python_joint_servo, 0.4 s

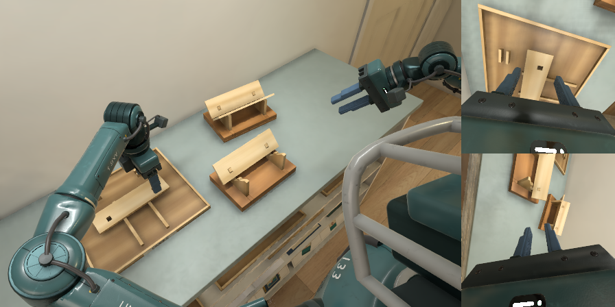R joints 116 66 -91 112 -66 60 -97, 471 -178 190, 43 61 -67, 39 55 74, 26. L joints 119 48 -115 82 -72 89 -39, 520 318 68, 2 1 -100, -93 -36 -2, 69. Torso joints 256. Base. Camera 20 260 672, 63 -20 -75, -35 -94 -3
right.servo_j([2.027, 1.154, -1.583, 1.949, -1.144, 1.045, -1.692])
right.gripper.move(0.026)
left.servo_j([2.074, 0.844, -2.006, 1.433, -1.257, 1.560, -0.683])
left.gripper.move(0.069)
torso.move(0.256)
base.move(0.000, 0.000, 0.000)

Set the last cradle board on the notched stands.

left.servo_j([2.044, 0.859, -2.012, 1.428, -1.266, 1.540, -0.706])
